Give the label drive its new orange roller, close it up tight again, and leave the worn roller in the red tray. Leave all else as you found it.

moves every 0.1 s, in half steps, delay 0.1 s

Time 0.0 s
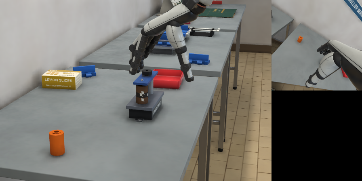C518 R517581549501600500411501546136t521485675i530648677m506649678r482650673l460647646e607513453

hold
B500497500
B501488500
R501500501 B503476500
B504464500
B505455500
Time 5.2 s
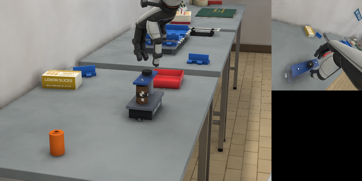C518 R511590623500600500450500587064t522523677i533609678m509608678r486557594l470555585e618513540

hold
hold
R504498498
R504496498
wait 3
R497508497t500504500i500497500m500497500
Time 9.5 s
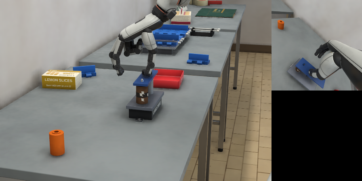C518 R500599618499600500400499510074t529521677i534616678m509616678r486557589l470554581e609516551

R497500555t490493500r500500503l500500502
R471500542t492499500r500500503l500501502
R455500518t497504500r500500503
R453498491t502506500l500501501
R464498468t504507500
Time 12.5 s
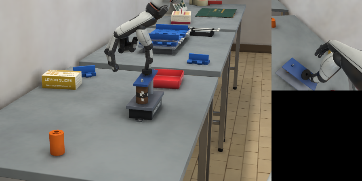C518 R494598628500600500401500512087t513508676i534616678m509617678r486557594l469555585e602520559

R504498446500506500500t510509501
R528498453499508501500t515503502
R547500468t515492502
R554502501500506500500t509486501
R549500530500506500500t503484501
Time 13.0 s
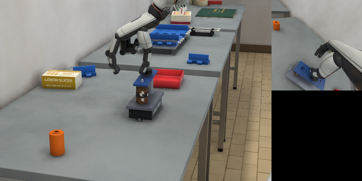C518 R498598618500600500401500515068t527528676i534616678m509617678r486557594l469555585e607517552

R532500533499504499500t498486500
Rt493491500
R504500504t492496500
Rt495501500
Rt497504500
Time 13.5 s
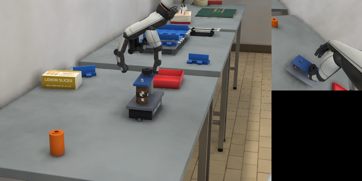C518 R503598623500600500402500518085t524511677i534616678m509617678r486557594l469555585e610516552

R498498514t498505500
R488498536
R473500538t499504500
R458498524t499506500
R452498496t500507500
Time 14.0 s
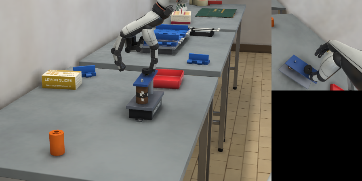C518 R499598629501600499402501518084t520511677i534616678m509617678r486557594l469555585e606518556

R457498470t502508500
R477498451t505507500
R501498443t510504501
R528498453t511496501
R549498475t505492501
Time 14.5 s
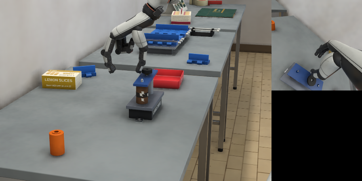C518 R493598620501600500401501517069t523526676i534616678m509617678r486557594l469555585e603519555

R552500503t500490500
R545500529t498492500
R521500542500490500500t495495500
R494498544500478500500t494499500
R468500528500470500500t495503500
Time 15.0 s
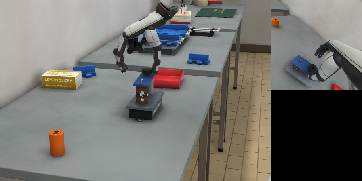C518 R502598625500600500401500513085t525510677i534616678m509617678r486557594l469555585e609516552

R451500503499470499500t497506500
R451500470500470500500t499505500
R466498443500470500500t502506500
R498498432499470501500t505503500
R528498433499470501500t508501501i500499500m500499500
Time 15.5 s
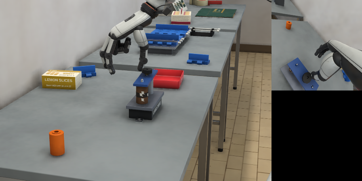C518 R492598618501600500402501480072t516524676i534616678m509617678r486557594l469555585e599522560

R560498457499472501500t506499501i500495500m500495500
R582500486499472501500t502497501i500494500m500494500
R577498529499470499500t498502500i500490500m500489500
R558498561497470497500t497504500i500494500m500494500
R533500556497478497500t499510500i500491500m500491500
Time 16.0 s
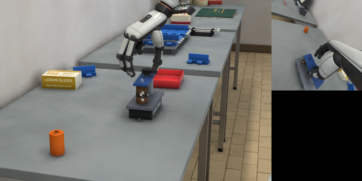C518 R507597616499600501410500456061t522526677i534608678m509608678r486557594l469555585e605519558

R513502527t499510500i500488500m500489500
Rt500510500i500487500m500488500
Rt500510500i500487500m500487500
Rt500510500i500494500m500494500
Rt500503500i500495500m500494500
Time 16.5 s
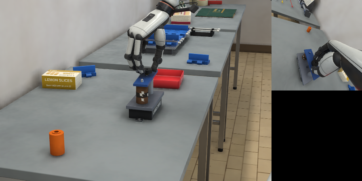C518 R509598622500600500413500450030t521540677i534591679m509591678r486557594l469555585e602522565

Rt501507498i499494498m500496498r500500499l501500499
R503488500t502521493i498487496m499489495r500500496l501501497
R503474500t503532489i497482494m499485493l501501496
R504472498t503532488r500500496l501501496
Rt503533488i497481494m500485494r500500496l501501496
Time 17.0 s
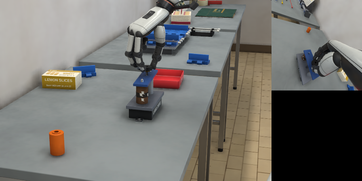C518 R510594622500600500413500450024t521543676i534589678m508589677r486557590l470556581e603522564

Rt503531489i497482494r500500496
Rt502523492i497485495m500489495r500501496l500501497
Rt502519494i498488496m500491496r499501496l500500497
R498484487500504500500t502518494r499501496l500501497
R494466469500512500500t502520494r499501496l500501497
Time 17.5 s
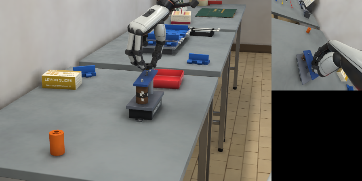C518 R510594622500600500413500451025t521543676i534589678m509589677r486558584l470558576e603522564

R484464438500522500500t502522493i497488496l500501497
R476476409500528500500t503525492i497486496m499489496r500502498l500501498
R472498393501532501500t503530490i497484495m499487495r500502498
R470514389500532503500t504534488i497481494m499485494
R472532393500532503500i497481493r500502499
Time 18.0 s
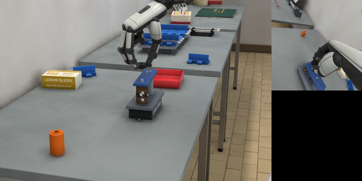C518 R504589601501600500404501473024t521543676i534589678m508588677r486560580l469559572e610516550

R473546397500534503500t504533488i496482493
R476562409499534501500t504532489i496482494m500486494
R479576420501532501500
R483590434501532501500t503531489i497483494m500487494
R489600448500532503500t503530490m500488495
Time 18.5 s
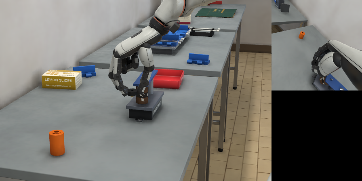C518 R497605577501600500400501504024t522543676i534589678m509588677r486561579l469559572e619513538

R493600466500530503500t503529490i497484494
R498592482500526503500
R498572493501518501500t503528490i497484495
R500550497501508501500t503526491i498485495m500489495
R501530499t501512497i499493498m500495498
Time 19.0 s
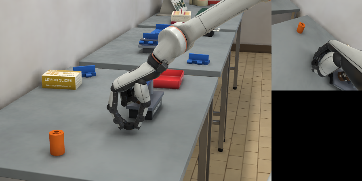C518 R495628570501600500403501526024t522543676i534589678m509588677r486561579l469559572e615513538

R503514500t500499500i499500500m500499500
Rt500499500i499501500m500501500
Rt500499500i500502500m500502500
Rt500499500i500502500m500502500
Rt500497500i500504500m500504500
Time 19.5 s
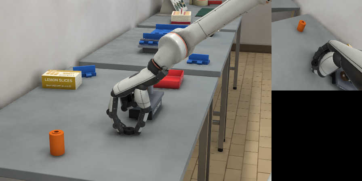C518 R495631570500600500404500526029t521540676i534591678m509590677r486561579l469559572e613513538

Rt500490500i499511500m500511500r500497504l501497504
Rt500487500i499515499m500516500r500495506l501496505
R503494500i500511499m500511500r500499507l501497508
R503474500t500495500i500504500r500499504
R503450503i500501500m500501500r500500503l501499504
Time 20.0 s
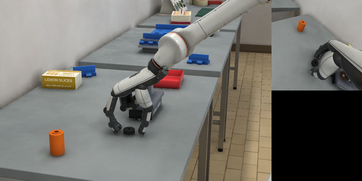C518 R496630570500600500404500526057t521527676i534606677m509606677r486558586l470555579e613513538

R505426510t500499500m500501500r500500503l500500503
R508412518t500498500i500502500m500503500r500500503
R511408535r500500503l500500502
R515412551t500497500i500503500m500503500r500500503l501500502
R520418566r500500503
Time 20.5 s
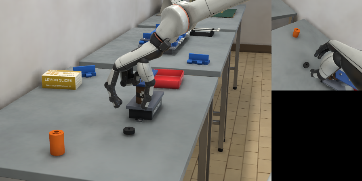C518 R497607577499600500404499526063t521525676i534608678m509609677r486558592l470555584e622512535

R523428574t500497500i500503500m500502500
R525438584
R526450588m500502500
R528464593
R528476598
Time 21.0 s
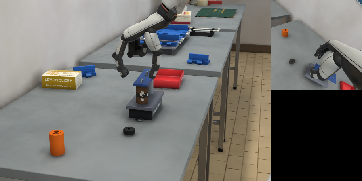C518 R504592600500600500403500526068t521522676i534611678m509612678r486558593l470555585e621512538

R529496597
R526518586
R519540559
R511550529
R505546510
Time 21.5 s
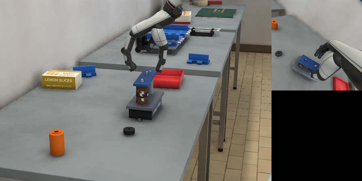C518 R508597618500600499403500526068t521522676i534611678m509612678r486558593l470555585e616514545

R501532501t500503500i500497500m500497500
R501518499t500509500i500492500m500492500
Rt500512500i500489500m500489500
Rt500511500i500489500m500489500
Rt500509500i500489500m500489500
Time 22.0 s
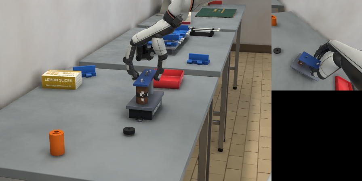C518 R509603619500600500404500526047t521533676i534600678m509601678r486558593l470555585e615514546

Rt500497500i500499500m500499500
R503500497t501504499i500499499m500499499r500500499l500501498
R503496497t501513497i499497499m500497498r500500496l501500496
R501482499t501518496i499493498m500494497l501501496
R501466499t501515497r499500496l501501496
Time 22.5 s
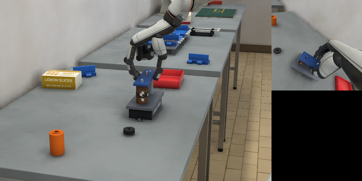C518 R509603619500600500404500526044t521534676i533600678m509600678r486557591l470556582e615514546

R501456499t501516497i499490499m500491498r499500496l501501496
R501452496i499490499r500500496
R497446480r500501496l500501497
R490446461i499491498r500501496l500501497
R483464431
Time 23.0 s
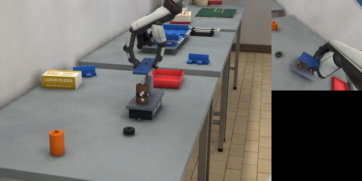C518 R508591616500600500404500526043t521534676i533598678m509599678r486558585l470557577e617513544

R475484410t502517496r500501496l500501497
R473502400
R473510400
R473518400r499502498l500501499
R475524404
